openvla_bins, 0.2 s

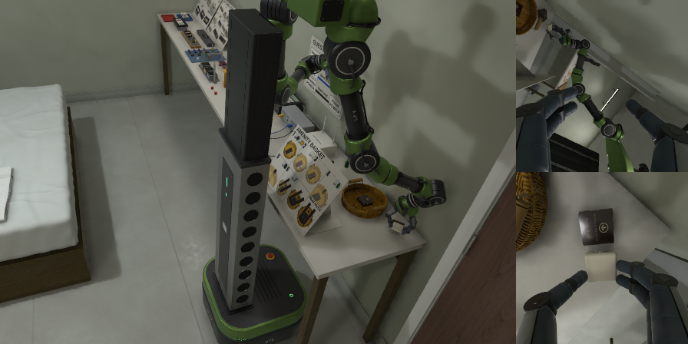R 574 226 1646, -8 78 62, 88 34 -32, 39, tips 0 -29 145, 12 28 146, -12 27 147. L 377 -445 1791, 42 60 -69, 52 -78 -36, 69, tips 0 43 145, 12 -43 147, -12 -43 147. Base. Camera 1208, 8 -78 -62

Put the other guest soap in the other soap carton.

128 128 128 128 128 128 49 128 128 128 128 128 128 128 128 128 128 128 128 128 128 128 141 128 128 128 128 128 128 128 128 128 128 128 128
